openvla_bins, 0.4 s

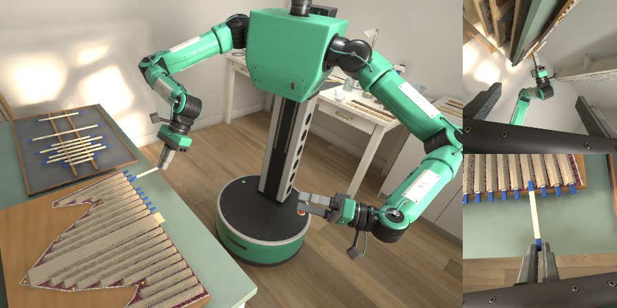R -224 35 882, -42 89 20, -71 -46 54, 7. L 190 128 718, -93 -20 30, -20 -40 -90, 110. Base. Camera 628, 8 -81 -57

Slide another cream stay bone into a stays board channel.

126 140 134 128 128 127 0 128 128 128 128 128 128 255 128 128 128
